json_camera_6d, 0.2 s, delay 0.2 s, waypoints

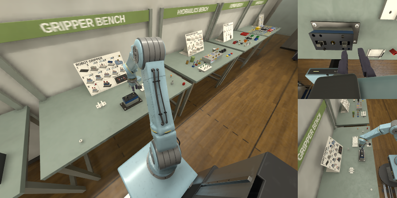R -120 -76 797, 1 68 74, 62 -58 53, 24. Base. Camera 665, 0 -68 -73
{"arm": {"position": [-0.120, -0.076, 0.797], "rotation": [-0.788, -0.451, 0.420, 0.616, -0.582, 0.531], "gripper": 0.024}, "base": [0.000, 0.000, 0.000]}

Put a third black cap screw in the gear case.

{"arm": {"position": [-0.084, -0.111, 0.828], "rotation": [-0.819, -0.416, 0.395, 0.574, -0.600, 0.557], "gripper": 0.024}, "base": [0.000, 0.000, 0.000]}
